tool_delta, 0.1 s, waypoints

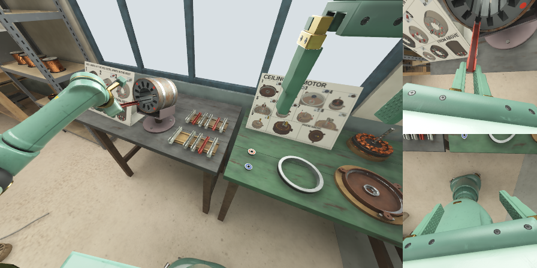R 167 92 141, 0 100 0, 99 0 -16, 110. L -358 321 491, -22 70 68, 55 66 -51, 15. Base. Camera 530, 0 70 71, 100 0 0

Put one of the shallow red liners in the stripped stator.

R500500500 L499500501500500500485 B500500500
